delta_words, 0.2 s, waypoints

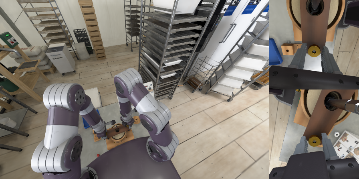R -52 726 286, 0 100 0, -83 0 56, 38. L -224 727 218, 0 100 0, 22 0 -98, 38. Base. Camera 938, 0 73 68, 100 0 0

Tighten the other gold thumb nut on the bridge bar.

R right 1 up 1 ccw 27 L right 0 ccw 28 B500500500
